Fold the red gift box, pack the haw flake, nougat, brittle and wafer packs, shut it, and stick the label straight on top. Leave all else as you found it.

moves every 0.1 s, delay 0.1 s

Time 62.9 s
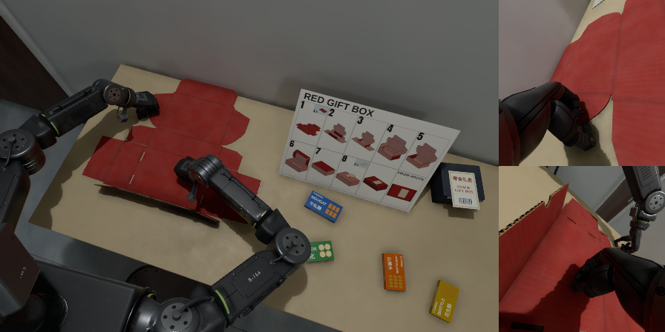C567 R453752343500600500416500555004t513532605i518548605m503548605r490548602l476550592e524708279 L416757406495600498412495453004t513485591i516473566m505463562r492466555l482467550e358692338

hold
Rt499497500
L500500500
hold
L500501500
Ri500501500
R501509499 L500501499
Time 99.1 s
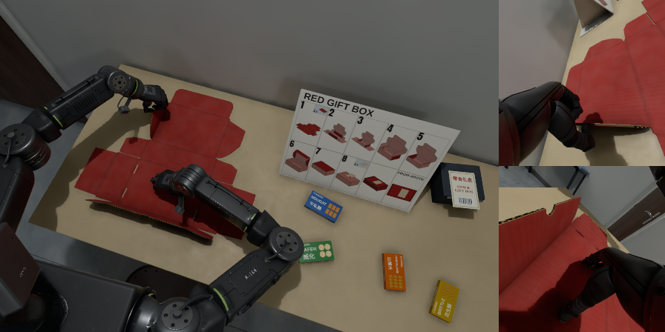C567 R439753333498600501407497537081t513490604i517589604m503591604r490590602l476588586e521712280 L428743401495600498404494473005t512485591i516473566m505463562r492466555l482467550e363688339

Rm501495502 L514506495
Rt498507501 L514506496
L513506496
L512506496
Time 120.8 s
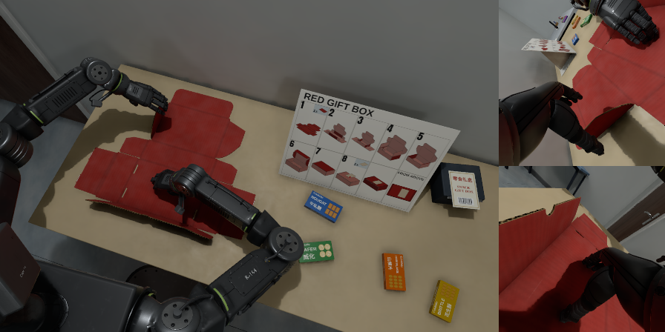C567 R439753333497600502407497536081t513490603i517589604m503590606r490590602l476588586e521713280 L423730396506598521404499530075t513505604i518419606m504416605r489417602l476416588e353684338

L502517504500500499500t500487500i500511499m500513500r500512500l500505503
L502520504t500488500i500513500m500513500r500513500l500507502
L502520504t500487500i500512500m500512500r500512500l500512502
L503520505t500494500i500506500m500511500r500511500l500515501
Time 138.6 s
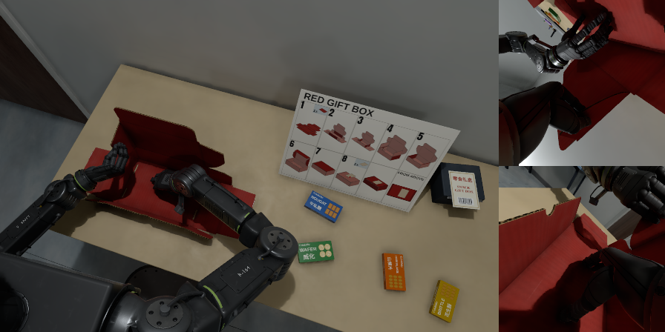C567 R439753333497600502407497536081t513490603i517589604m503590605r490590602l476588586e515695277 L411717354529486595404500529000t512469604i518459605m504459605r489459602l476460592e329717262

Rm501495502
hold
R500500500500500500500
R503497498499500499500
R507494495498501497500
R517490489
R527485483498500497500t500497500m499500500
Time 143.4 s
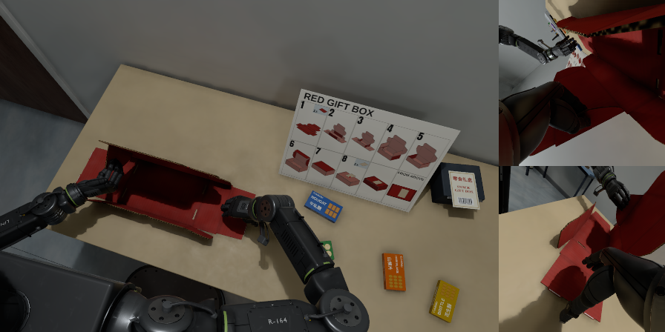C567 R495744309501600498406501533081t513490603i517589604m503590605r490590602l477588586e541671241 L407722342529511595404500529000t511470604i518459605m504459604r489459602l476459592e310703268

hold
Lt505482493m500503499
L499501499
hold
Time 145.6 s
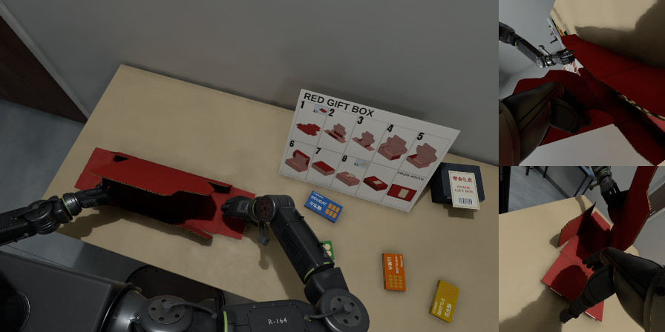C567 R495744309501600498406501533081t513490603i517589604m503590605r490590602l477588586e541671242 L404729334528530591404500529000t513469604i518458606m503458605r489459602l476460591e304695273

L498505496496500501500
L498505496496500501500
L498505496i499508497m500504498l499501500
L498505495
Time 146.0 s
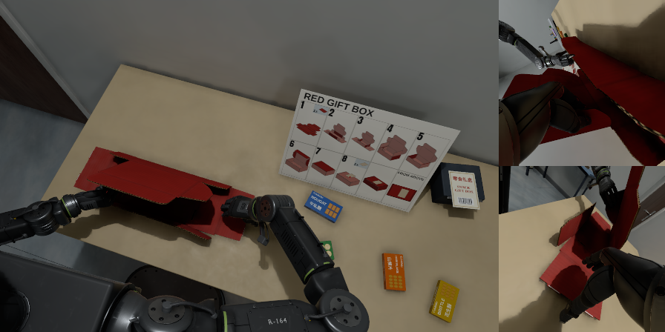C567 R495744309501600498406501533081t513490603i517589604m503590605r490590602l477588586e541671242 L404730333528534590404500529000t513468604i518457606m503458605r489459602l476460591e304694274

L498506495
L498506496
L498506496
L498506496
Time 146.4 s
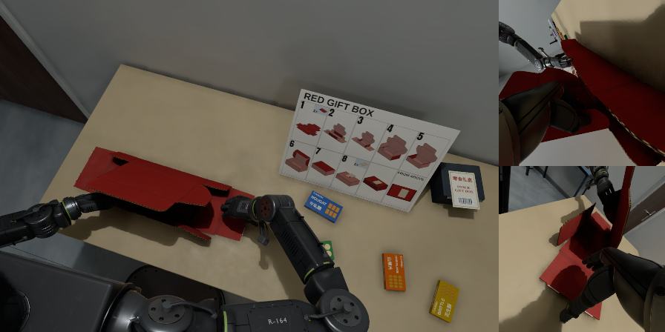C567 R495744309501600498406501533081t513490603i517589604m503590605r490590602l477588586e541671242 L404732331528534590404500529000t514468604i518457606m503458604r489459602l476460591e304695272

L498506496
L498506496
L498506496
L499504497
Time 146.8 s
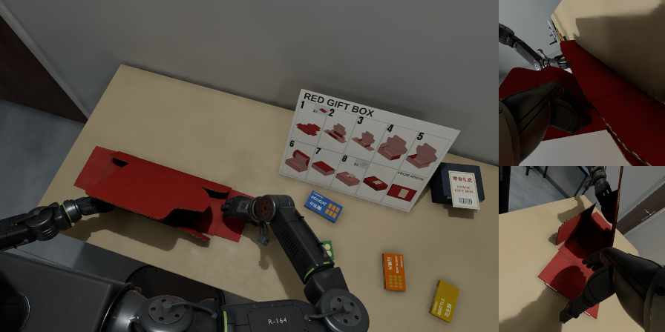C567 R495744309501600498406501533081t513490603i517589604m503590605r490590602l477588586e541671242 L403734330528534590404500529000t514468604i518457606m503458604r489459602l476460591e304696269

hold
hold
Lt502484493m501505497l501500500
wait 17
Lt501484494i499509497
hold
hold
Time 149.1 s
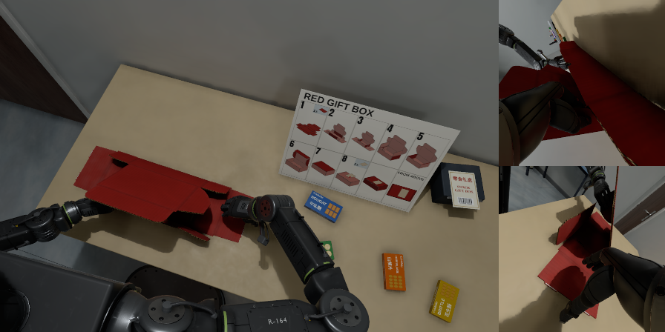C567 R495744309501600498406501533081t513490603i517589604m503590605r490590602l477588586e541671242 L403735330528534590404500529000t514468604i518458606m503458604r489459602l477460591e305696268

hold
hold
hold
hold
hold
hold
hold
hold
hold
hold
hold
hold
hold
hold
Lt501483493m500504498r501501500
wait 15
L500497501499500500500t500485494i499506497
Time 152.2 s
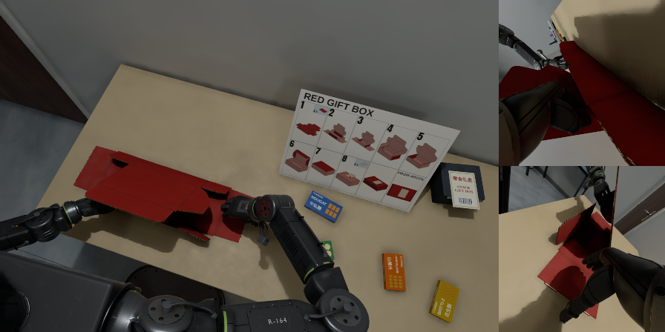C567 R495744309501600498406501533081t513490603i517589604m503590605r490590602l477588586e541671242 L403735330528534590404500529000t513469604i518458605m503459604r490459602l477460591e305696268

L501495503498500501500t500486495m501503499
L502490505496500501500t500487495r500501500
L503488507494500502500t500488496i500505498
L503485510492501502500m501502499
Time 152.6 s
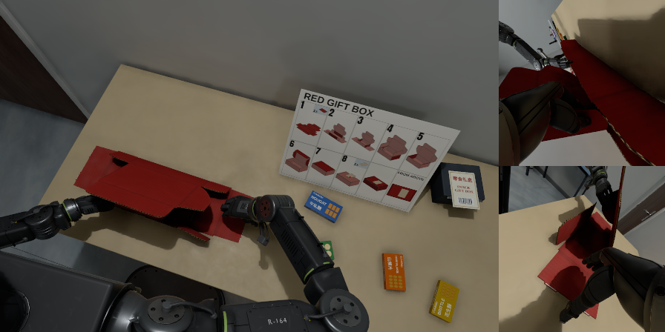C567 R495744309501600498406501533081t513490603i517589604m503590605r490590602l477588586e541671242 L404733331527538589404500529000t513469604i517458605m503459604r490459603l477460591e303693275

L504482512491501503500t500488496
L504480515490500504500t500488496m500502499
L505479518489500504500r500502499
L506480520488500504500i500504499
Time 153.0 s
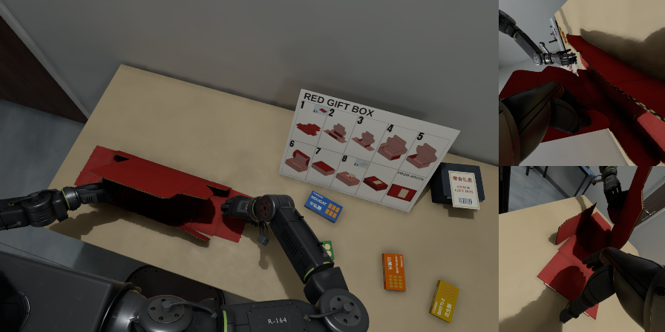C567 R495744309501600498406501533081t513490603i517589604m503590605r490590602l477588586e541671241 L405727336525549584404500529000t513470604i518459605m504458604r490459603l477460591e303686289

L507480520488501504500t501488496l499500500
L507482521488500504500
L508483522488500504500
L508484523488500504500
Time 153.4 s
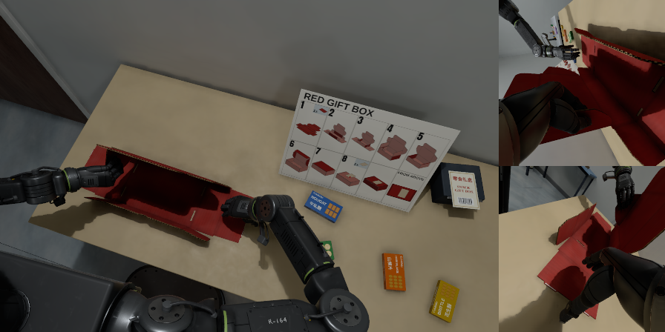C567 R495744309501600498406501533081t513490603i517589604m503590605r490590602l477588586e541671241 L408721343523561576404499529000t513470604i518459605m503458605r490459603l476459592e305679301

L508485524488500504500
L508488524489500503500
L509491523490500503500
L508493522491500503500e515488523
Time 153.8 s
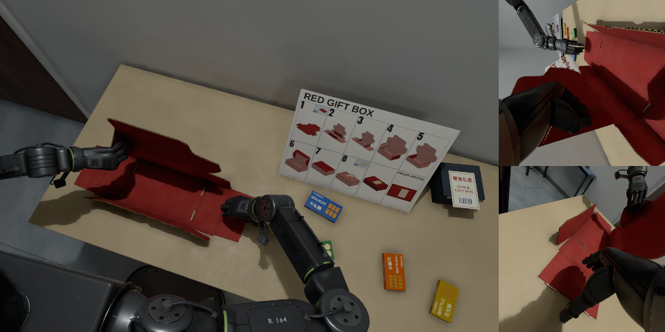C567 R495744309501600498406501533081t513490603i517589604m503590605r490590602l477588586e541671241 L411717352520572567404499529000t513470604i518459605m503458605r490459603l476459592e310675310

L507494520491500503500e514489521
L506496518492500502500
L506497516493500502500
L505498514494500502500
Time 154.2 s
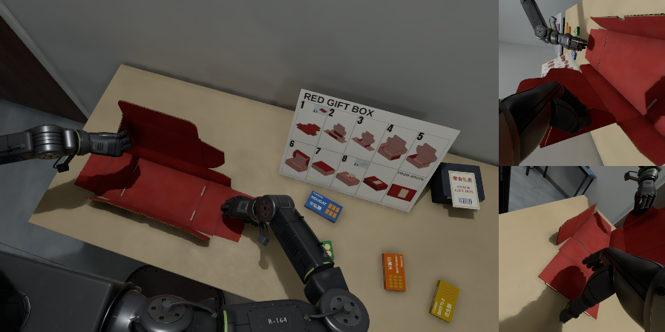C567 R495744309501600498406501533081t513490603i517589604m503590605r490590602l477588586e541671241 L413716358517579559405499530000t513470604i518459605m503458605r490459603l476459592e314672316

L504498512495500502500
L502499508
hold
hold
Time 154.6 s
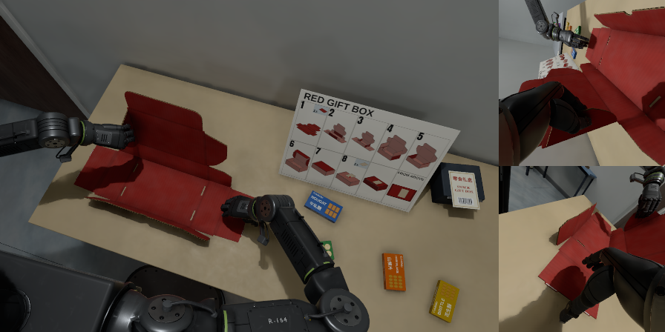C567 R495744309501600498406501533081t513490603i517589604m503590605r490590602l477588586e541671241 L414716361516582555405498530000t513470604i518459605m503458605r490459603l476459592e317671319

hold
Lt501492497i499503499m500502499
Lt500497500i500501500m500501500r500501500
Lt500501500i500499500m500499500r500499500l500499500
Lt500501500m500498500r500498500l499498500
Lt500501500i500498501m500497500r500497500l500497500
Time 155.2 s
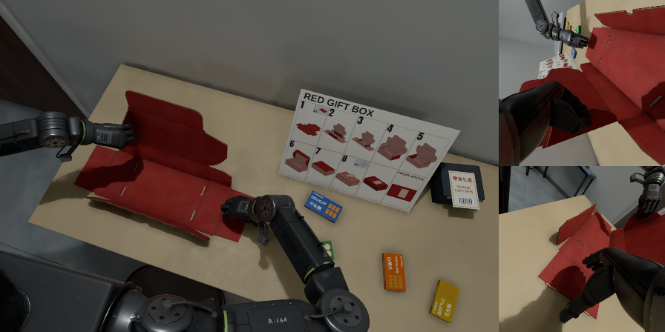C567 R495744309501600498406501533081t513490603i517589604m503590605r490590602l477588586e541671241 L414716361516582556405498530001t513472605i518459605m503458605r489459603l476459592e317671319

Lt500501499i500496501m500497500r500497500l500497500
Lt501505499i501490501m500493500r500493500l500494500
Lt501511499i500482500m500489500r500488500l500485500
Lt500515500i500480499m500487500r500485500l500482500
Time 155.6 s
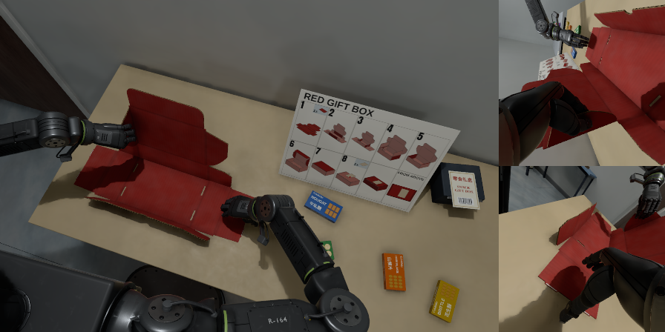C567 R495744309501600498406501533081t513490603i517589604m503590605r490590602l477588586e541671241 L414716361516582556405498530009t513475604i518454606m503452605r489453603l476454592e317671319

Lt500510500m500487500r500489499l500487500
Lt500504501m500491501r500492499l501491500
Lt500499500r500494500l501495500
Lr500496500
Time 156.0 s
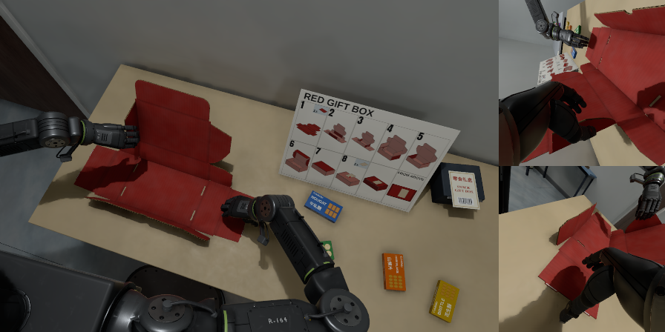C567 R495744309501600498406501533081t513490603i517589604m503590605r490590602l477588586e541671241 L414716361516581556405498530037t513487605i518437605m503438605r489439602l476437592e317671319

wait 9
L499499499
hold
hold
R496499501 L498494495
R491499502501500500500 L497488491
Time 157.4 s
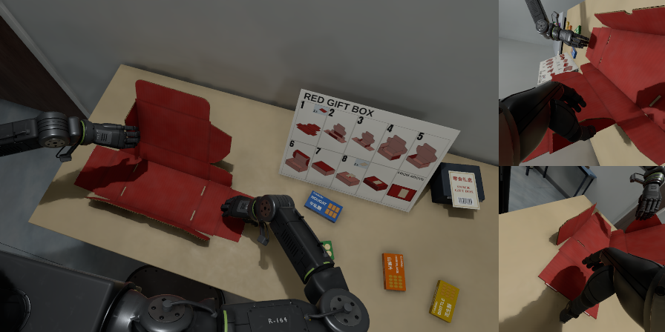C567 R495744309501600498406501533081t513490603i517589604m503590605r490590602l477588586e541671241 L414715361516581556405498530036t513485604i518436605m503437606r489436602l477435592e317671318

R484499504501501500500e498503509 L494480486498499499500
R479499506 L490476484497497498500
R477499507 L485481488494492497500
R476499507501501500500 L481490494491489496500
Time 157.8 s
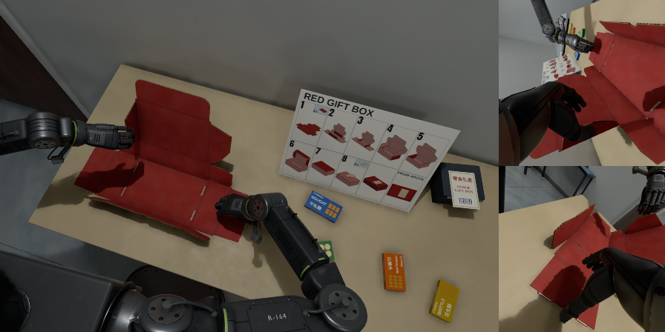C567 R489744311501600499406501534081t513490603i517589604m503590605r490590602l477588586e541672244 L411709357516583554404501527036t513485604i518436605m503437606r489436602l477435592e313667316

R476499508501502500500 L479499500489486495500
R476498508 L479504504488485494500
R476499508501502501500 L479506505488485494500
R476499508 L480507506488485494500
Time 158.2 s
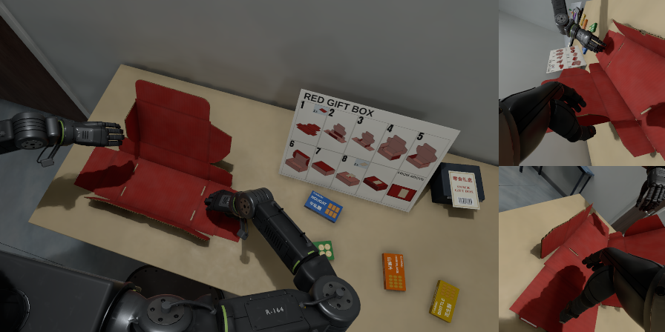C567 R481744314500600500407501536081t513490603i517589604m503590605r490590602l477588586e539675249 L404709357513589545401510509036t513485604i518436605m503437606r489436602l477435592e308666311

R476500508 L480507506488485495500
R476500509500501500500 L480506506488485495500
R476500509 L482507507489485495500
R476501509500502500500 L486508509490484495500
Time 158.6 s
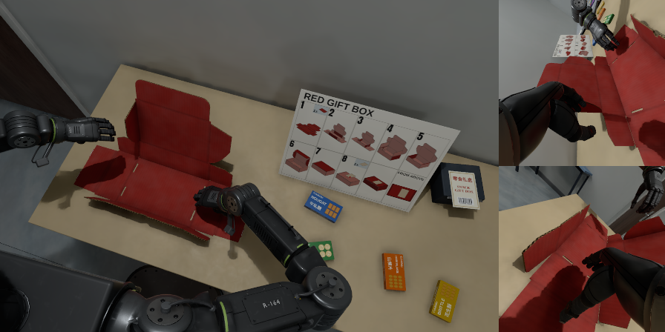C567 R472744317500600500407500537081t513490603i517589604m503590605r490590602l477588586e536679254 L397712359512593534402516490036t513485604i518436605m503437606r489436602l477435592e305665308

R476501509 L491510512491483496500
R477501510501501501500 L496511514492483497500
R477501510 L501512516493482497500
R478501510e490508518 L504512518493482498500
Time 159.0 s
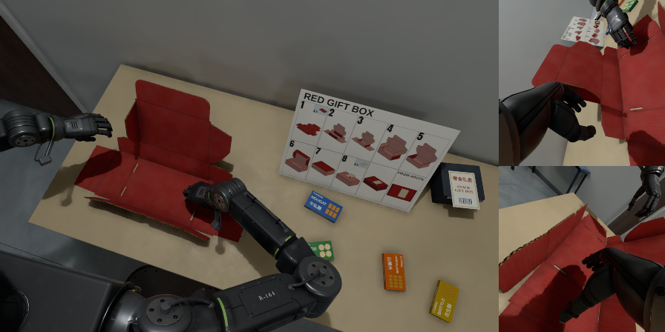C567 R464745321500600500407500538081t513490603i517589604m503590605r490590602l477588586e533683259 L395716364510596526407518469036t513485604i518436605m503437606r489436602l477435592e306667308

R478501510501501500500 L506513518494481498500
R478501510 L506513519494481498500
R478501510501501501500 L506513519494481498500
R478501510 L506513519494482498500
